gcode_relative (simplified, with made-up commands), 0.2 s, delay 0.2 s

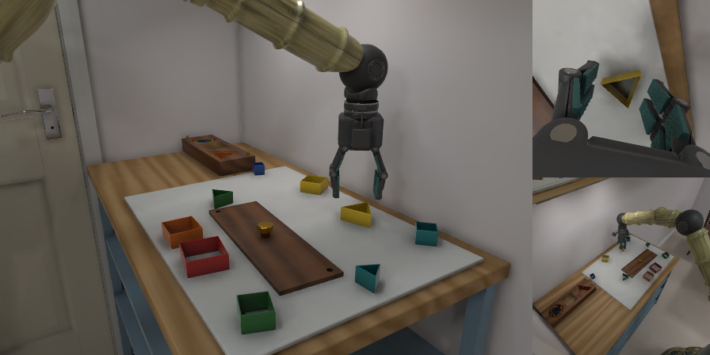R 704 -786 74, 0 0 -100, 36 -93 0, 69. Base. Camera -43 -1012 358, 82 48 -32, 50 -87 -2

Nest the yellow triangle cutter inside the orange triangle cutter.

G91 G1 X-0.4 Y1.1 Z-11.4
